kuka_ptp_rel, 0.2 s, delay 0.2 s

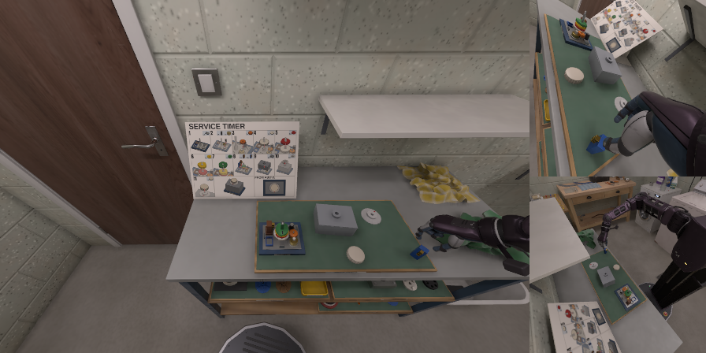R joints 101 80 -119 90 125 -48 -58, 452 -370 103, -1 1 -100, 64 77 0, 17, tips 13 19 105, 13 60 106, 6 36 62, -8 34 55, -18 33 50. Torso joints 709. Base. Camera 130 15 574, 70 17 -70, 23 -97 0

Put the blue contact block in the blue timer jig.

PTP_REL {A1 -0.06, A2 -0.08, A3 -0.01, A4 0.04, A5 -0.03, A6 0.12, A7 0.09}
GRIP(17.0)
